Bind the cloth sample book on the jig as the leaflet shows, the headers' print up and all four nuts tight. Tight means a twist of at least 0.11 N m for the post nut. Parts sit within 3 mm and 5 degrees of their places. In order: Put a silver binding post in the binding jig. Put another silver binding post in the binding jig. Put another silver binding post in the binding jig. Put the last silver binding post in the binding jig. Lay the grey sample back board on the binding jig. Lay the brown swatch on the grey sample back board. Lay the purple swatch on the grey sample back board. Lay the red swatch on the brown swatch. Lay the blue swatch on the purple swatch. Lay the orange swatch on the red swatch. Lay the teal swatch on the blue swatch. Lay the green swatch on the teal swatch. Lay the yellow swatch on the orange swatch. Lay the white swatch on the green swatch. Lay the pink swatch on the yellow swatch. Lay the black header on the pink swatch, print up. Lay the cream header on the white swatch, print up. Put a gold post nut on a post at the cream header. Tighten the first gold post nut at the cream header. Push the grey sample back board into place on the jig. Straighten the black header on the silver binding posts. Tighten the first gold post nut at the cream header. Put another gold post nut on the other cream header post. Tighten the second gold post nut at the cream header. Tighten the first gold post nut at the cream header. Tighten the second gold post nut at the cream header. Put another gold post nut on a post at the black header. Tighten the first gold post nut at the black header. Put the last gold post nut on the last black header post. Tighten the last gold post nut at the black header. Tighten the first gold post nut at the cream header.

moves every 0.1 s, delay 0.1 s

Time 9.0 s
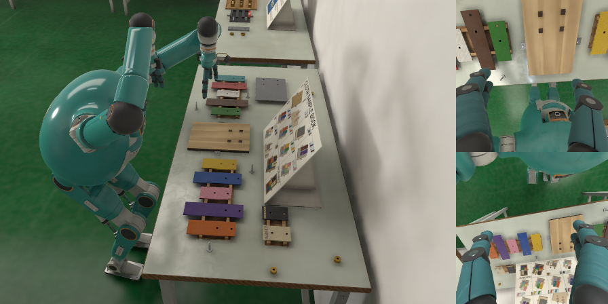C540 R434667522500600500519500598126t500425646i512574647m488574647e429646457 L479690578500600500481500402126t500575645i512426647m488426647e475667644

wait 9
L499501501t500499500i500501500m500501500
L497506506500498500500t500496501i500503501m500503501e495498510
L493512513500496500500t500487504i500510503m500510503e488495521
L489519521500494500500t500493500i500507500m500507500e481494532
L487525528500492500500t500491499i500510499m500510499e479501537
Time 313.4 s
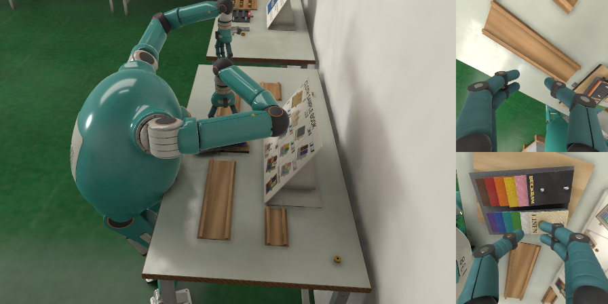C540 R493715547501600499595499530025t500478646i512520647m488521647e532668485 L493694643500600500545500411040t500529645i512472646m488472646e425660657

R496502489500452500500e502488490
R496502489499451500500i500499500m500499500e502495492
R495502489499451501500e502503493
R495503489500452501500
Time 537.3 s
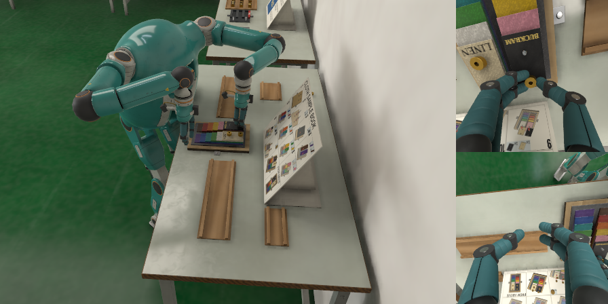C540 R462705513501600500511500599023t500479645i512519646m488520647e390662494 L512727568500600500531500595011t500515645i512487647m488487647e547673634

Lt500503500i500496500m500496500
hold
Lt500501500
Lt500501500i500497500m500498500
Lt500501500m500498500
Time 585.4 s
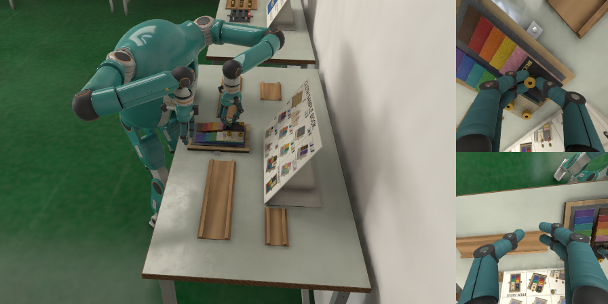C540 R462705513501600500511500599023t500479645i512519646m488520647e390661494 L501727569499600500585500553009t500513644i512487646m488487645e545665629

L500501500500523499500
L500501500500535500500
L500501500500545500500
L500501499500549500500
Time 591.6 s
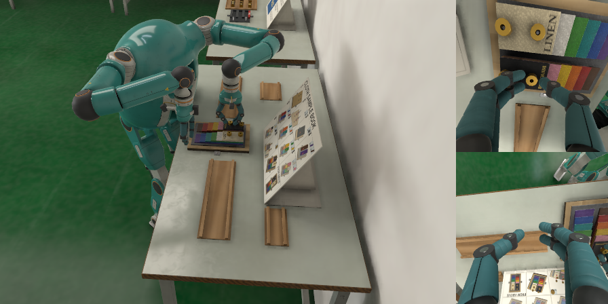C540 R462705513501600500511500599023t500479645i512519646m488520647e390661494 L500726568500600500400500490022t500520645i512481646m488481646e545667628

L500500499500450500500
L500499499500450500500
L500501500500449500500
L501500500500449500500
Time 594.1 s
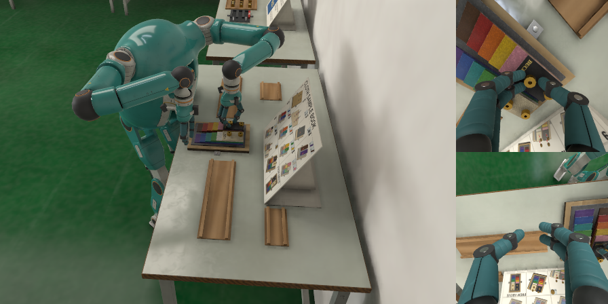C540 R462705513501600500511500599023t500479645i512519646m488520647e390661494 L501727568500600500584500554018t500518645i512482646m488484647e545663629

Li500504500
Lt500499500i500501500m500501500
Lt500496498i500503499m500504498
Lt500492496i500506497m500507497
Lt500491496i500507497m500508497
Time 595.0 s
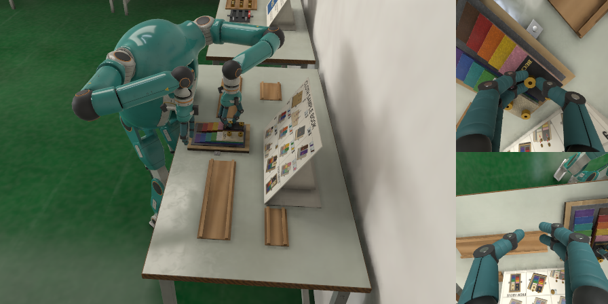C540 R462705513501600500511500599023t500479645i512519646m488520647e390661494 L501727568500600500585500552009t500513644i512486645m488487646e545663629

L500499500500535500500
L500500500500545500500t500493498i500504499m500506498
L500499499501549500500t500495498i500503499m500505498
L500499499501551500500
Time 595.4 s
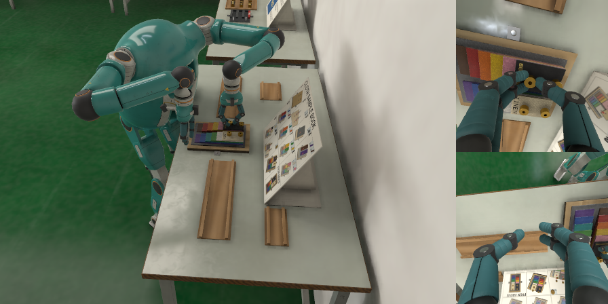C540 R462705513501600500511500599023t500479645i512519646m488520647e390661494 L501727568500600500600500498009t500513645i512486646m488487646e545664629

L499500499500551500500t500494498i500504499m500506498
L499500499500550500500t500493497i500505498m500507498e500498500
L499500500500550500500t500492497i500506498
L499500500500551500500
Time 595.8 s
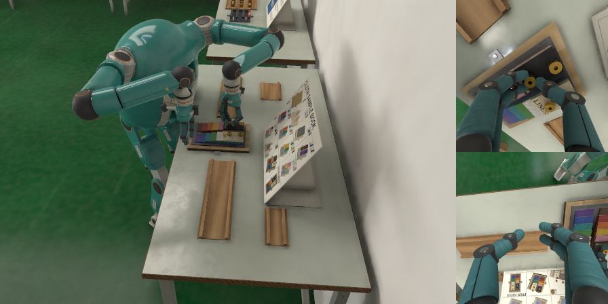C540 R462705513501600500511500599023t500479645i512519646m488520647e390661494 L501727568500600500570500429009t500513645i512486646m488488646e544665628

L499500500500551500500m500507497
L499500500500550500500
L499500500500550500500
L499500500500551500500
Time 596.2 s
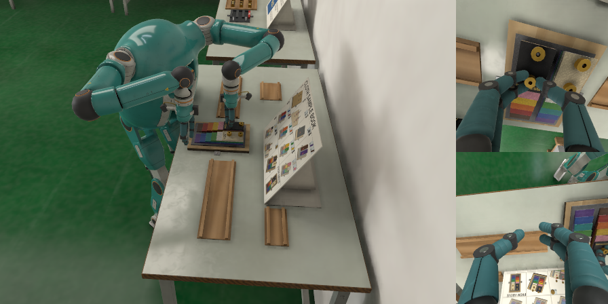C540 R462705513501600500511500599023t500479645i512519646m488520647e390661494 L500727568500600500502500400009t500513645i512487646m488488646e544666628

L499500500500551500500
L499499501500550500500e500498500
L499500501500550500500e500498501
L500500501500551500500e500500501
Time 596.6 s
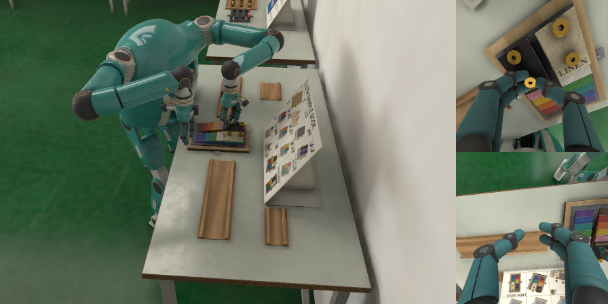C540 R462705513501600500511500599023t500479645i512519646m488520647e390661494 L500727568500600500432500427009t500513645i512487646m488488646e544666628

L500500501500551500500
L500500501500550500500
L500500501500550500500
L500500501500550500500
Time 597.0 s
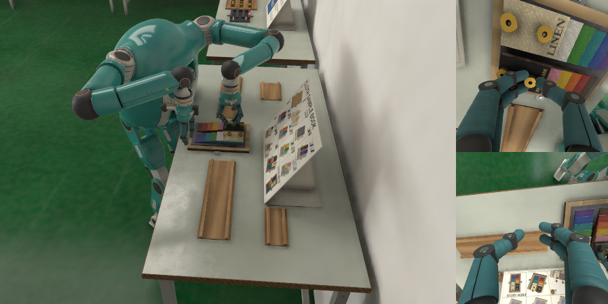C540 R462705513501600500511500599023t500479645i512519646m488520647e390661494 L500727568500600500400500495009t500513645i512487646m488488646e544667628

L500500501500550500500
L500500501500551500500
L500500501500551500500
L501500500500550500500
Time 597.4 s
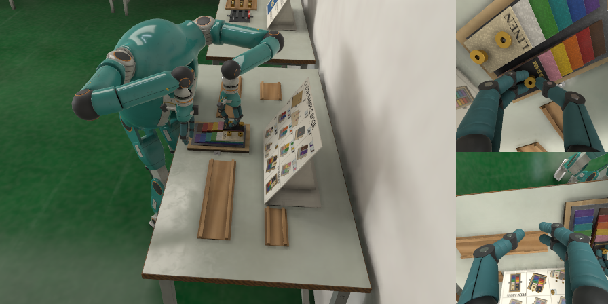C540 R462705513501600500511500599023t500479645i512519646m488520647e390661494 L500727569500600500425500566009t500513645i512487646m488488646e545668628

L501500500500550500500e500498500
L501499500500550500500e500497500
L501499500500551500500e500499500
L501499500500549500500
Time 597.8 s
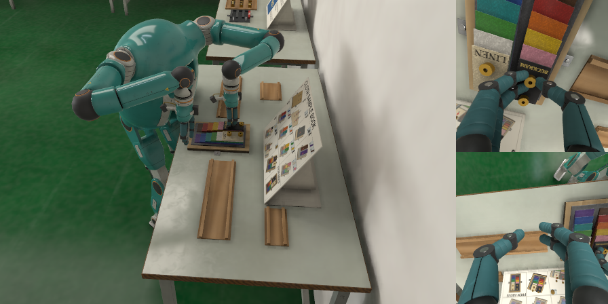C540 R462705513501600500511500599023t500479645i512519646m488520647e390661494 L500727569500600500492500600009t500513645i512487646m488488646e545667629

L500499500500540500500
L500499500500528500500
L500499500500515500500t500493497i500504499m500506498
Lt500495498i500503499m500504498
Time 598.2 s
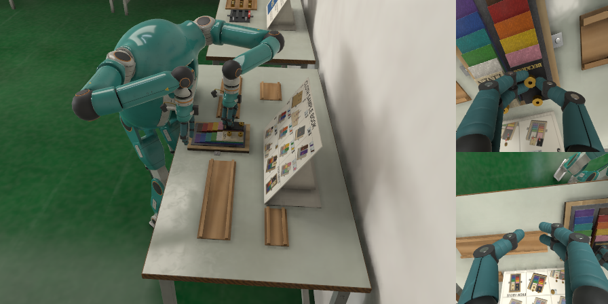C540 R462705513501600500511500599023t500479645i512519646m488520647e390661494 L501727569500600500543500590009t500513645i512487646m488488646e545668629

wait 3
Lt500496499i500503499m500504499
Lt500499500i500501500m500501500
Lt500501500i500499500m500499500
Lt500502500i500498500m500498500
Lt500503500i500496500m500497500
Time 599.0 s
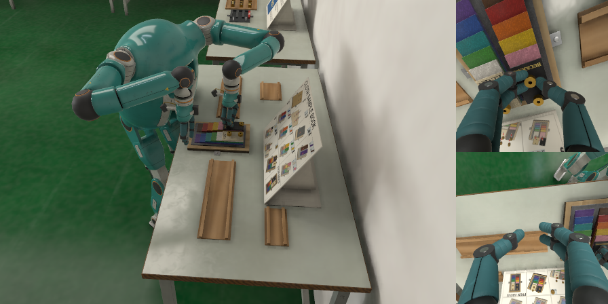C540 R462705513501600500511500599023t500479645i512519646m488520647e390661494 L501727569500600500544500590012t500515645i512485646m488486646e545668629

Lt500503500i500496500m500497500
Li500498500m500497500
Lt500503500i500499500m500497500
Li500499500
Lt500502500
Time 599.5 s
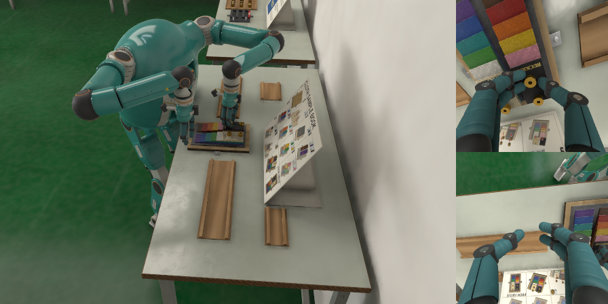C540 R462705513501600500511500599023t500479645i512519646m488520647e390661494 L501727569500600500544500590020t500519645i512482646m488482646e545668629

Lm500499500
Lt500501500
L500501500
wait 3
L500499500500490500500
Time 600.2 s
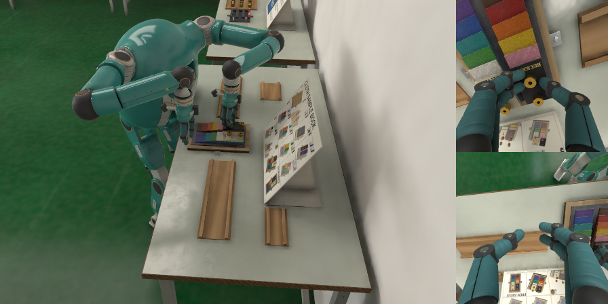C540 R462705513501600500511500599023t500479645i512519646m488520647e390661494 L501727569500600500544500590022t500520645i512481646m488481647e545668629

L500498500500477500500
L499498499500465500500
L499499499500455500500
L499499500500451500500
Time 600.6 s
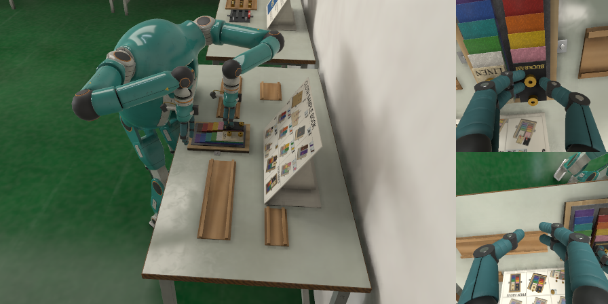C540 R462705513501600500511500599023t500479645i512519646m488520647e390661494 L500726569500600500514500599022t500520645i512481646m488481647e545668629

L499499500500450500500e500495499
L499499500500450500500
L499499499500449500500
L500498499500449500500
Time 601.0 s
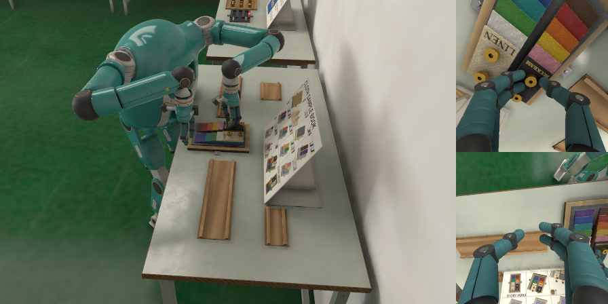C540 R462705513501600500511500599023t500479645i512519646m488520647e390661494 L500726569500600500442500582022t500520645i512481646m488481647e545667628

L500500500500450500500
L500500500500450500500
L500500499500450500500
L500500499500449500500e499496500
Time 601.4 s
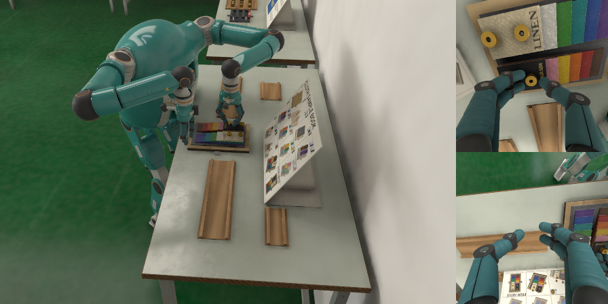C540 R462705513501600500511500599023t500479645i512519646m488520647e390661494 L500726568500600500402500519022t500520645i512481646m488481647e545666628

L499500499500449500500e499495500
L500499500500450500500
L500501500500450500500
L501500500500450500500
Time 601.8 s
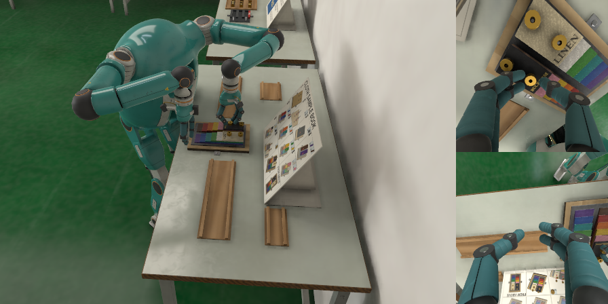C540 R462705513501600500511500599023t500479645i512519646m488520647e390661494 L500726568500600500416500445022t500520645i512481646m488481647e544665628

L501500500500450500500
L501500500500450500500
L501500500500450500500
L501500500500449500500e500495500
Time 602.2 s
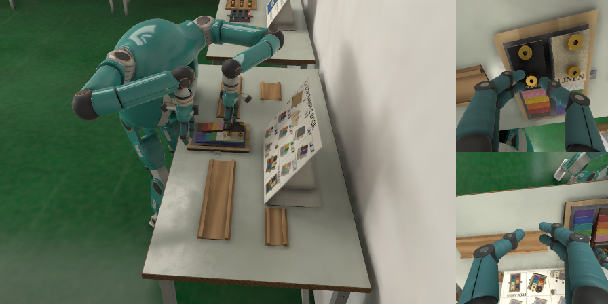C540 R462705513501600500511500599023t500479645i512519646m488520647e390661494 L500726568500600500478500403022t500520645i512481646m488481647e544665628

L500500500500449500500
L500500500500450500500
L501500500500450500500
L501501500500450500500
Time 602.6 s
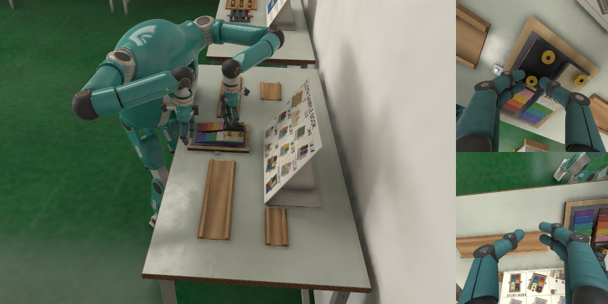C540 R462705513501600500511500599023t500479645i512519646m488520647e390661494 L500726568500600500552500414022t500520645i512481646m488481647e545664628

L501501500500450500500
L501501501500450500500
L501501501500449500500e500495500
L500501501501449500500e499495500
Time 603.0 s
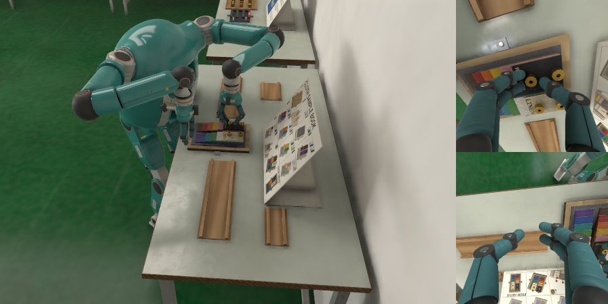C540 R462705513501600500511500599023t500479645i512519646m488520647e390661494 L501726568500600500597500474022t500520645i512481646m488481647e545663629

L500501501500452500500e499498500
L500501500500461500500e500498501
L500503501500471501500
L500499500500484500500
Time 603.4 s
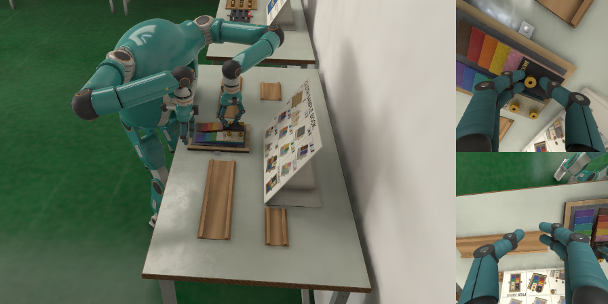C540 R462705513501600500511500599023t500479645i512519646m488520647e390661494 L501727568500600500591500542022t500520645i512481646m488481647e544662629

hold
hold
Lt500496500i500503500m500504500
Li500504500m500505500
Lt500496500i500504500m500505500
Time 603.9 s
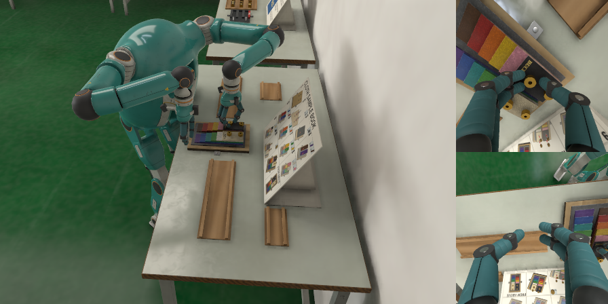C540 R462705513501600500511500599023t500479645i512519646m488520647e390661494 L501727569500600501584500555021t500520645i512481646m488481647e544662629

Lt500496500i500504500m500504500
Lt500499500i500501500m500501500
Lt500497498i500502499m500503498
Lt500494497i500504498m500505497
hold
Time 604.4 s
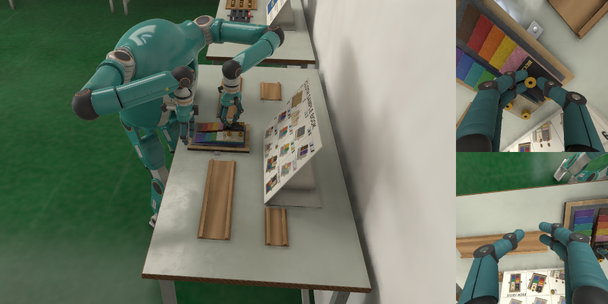C540 R462705513501600500511500599023t500479645i512519646m488520647e390661494 L501727568500600500584500554013t500515645i512485646m488485646e544662629

Lt500494498i500505498m500506498
Lt500494498i500504499
L500500500500502500500
L500500500500511500500
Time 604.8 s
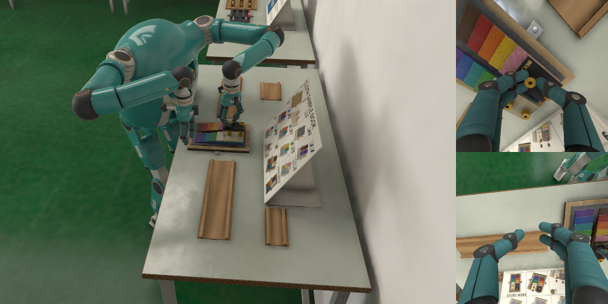C540 R462705513501600500511500599023t500479645i512519646m488520647e390661494 L501727569500600501584500554011t500514644i512487645m488486646e544662629

L500500500500522500500t500494498i500504499m500506498
L500500499500534500500
L500500499500545500500t500494498i500505499
L500500499500549500500i500505498m500506498
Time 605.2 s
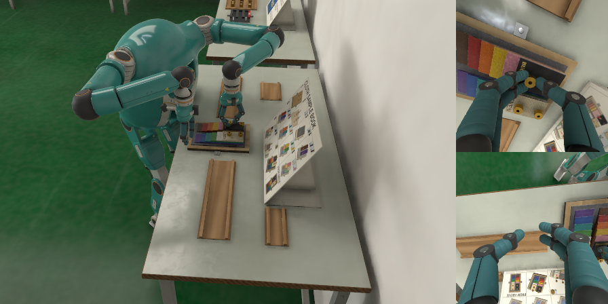C540 R462705513501600500511500599023t500479645i512519646m488520647e390661494 L501727568500600500599500516010t500514644i512487646m488487646e544662628

L500500499500550500500t500493497i500506498
L500500499500551500500t500492497m500507498
L499499499500551500500
L499499499500550500500e500498499
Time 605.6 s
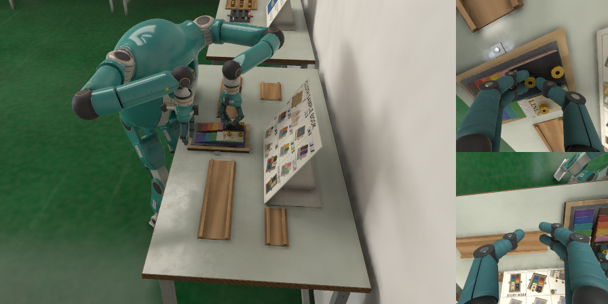C540 R462705513501600500511500599023t500479645i512519646m488520647e390661494 L501727568500600500582500443009t500513644i512487646m488487646e544664628

L499500500500550500500
L499500500500550500500
L499500500500551500500
L499500500500551500500
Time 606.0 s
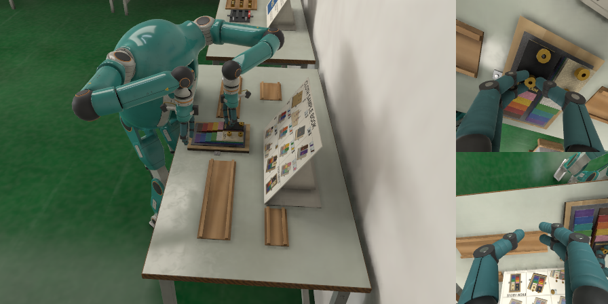C540 R462705513501600500511500599023t500479645i512519646m488520647e390661494 L500727568500600500520500402009t500513644i512487646m488488646e544664628

L499499500500550500500
L499499500500550500500
L499500501500550500500e500499501
L499500501500551500500e500498501
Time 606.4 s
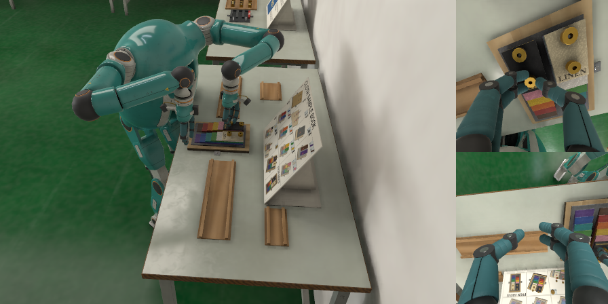C540 R462705513501600500511500599023t500479645i512519646m488520647e390661494 L500727568500600500447500415009t500513644i512487646m488487646e544666628

L499500501500551500500
L499500501500550500500
L500500501500550500500
L500500501500550500500
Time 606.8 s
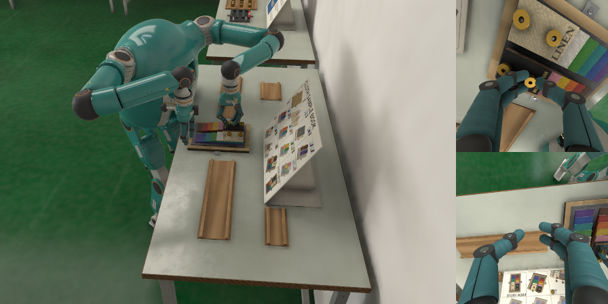C540 R462705513501600500511500599023t500479645i512519646m488520647e390661494 L500727568500600500403500476009t500513644i512487646m488488646e544666628

L500500501500550500500
L500500501500551500500
L500499501500551500500
L500499501500550500500
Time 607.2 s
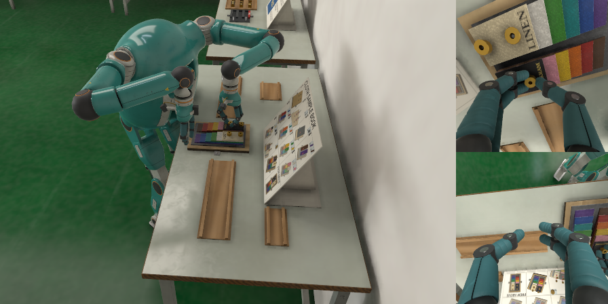C540 R462705513501600500511500599023t500479645i512519646m488520647e390661494 L500727568500600500414500550009t500513644i512487646m488487646e545667628

L501500501500550500500e500498501
L501500500500550500500e500497500
L501499500500551500500
L501499500501551500500
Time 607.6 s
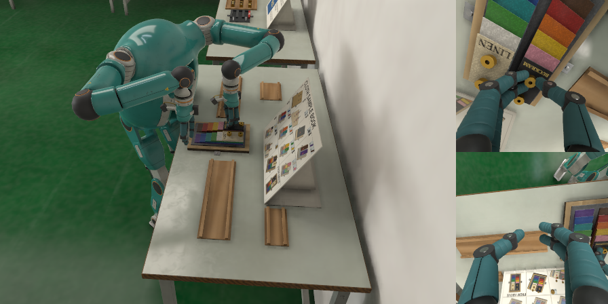C540 R462705513501600500511500599023t500479645i512519646m488520647e390661494 L500727569500600500472500596009t500513644i512487646m488487646e545666629

L501500500501549500500
L500500500500539500500
L500499500500528500500
L500499500500516500500
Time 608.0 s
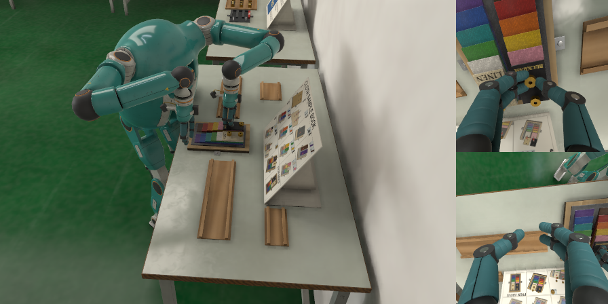C540 R462705513501600500511500599023t500479645i512519646m488520647e390661494 L500727569500600500536500593009t500513644i512487646m488487646e545667629

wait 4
Lt500496499i500503499m500503499
Lt500500501i500501500m500501500
Lt500501500i500498500m500498500
Lt500502500i500497500m500497500
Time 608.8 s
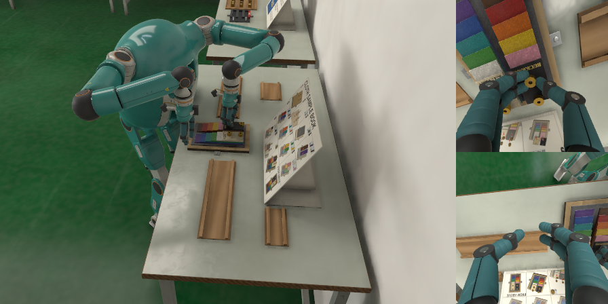C540 R462705513501600500511500599023t500479645i512519646m488520647e390661494 L500727569500600500545500589011t500515645i512487646m488487646e545667629

Lt500503499i500496500m500496500
hold
Lm500497500
Lt500502500i500498500
Lt500502501m500498500
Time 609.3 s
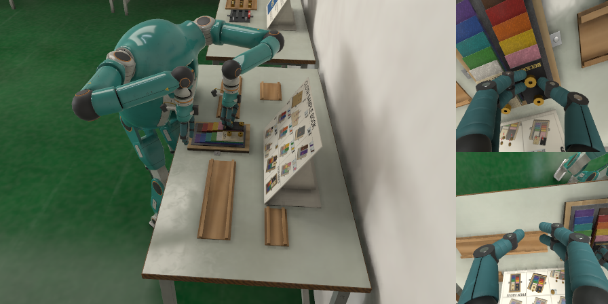C540 R462705513501600500511500599023t500479645i512519646m488520647e390661494 L500727569500600500545500589018t500518644i512483646m488482646e545667629

Lt500502501i500498500
hold
Lt500501500
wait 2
L500499500500489500500
L500498500500477500500
L499498500500465500500
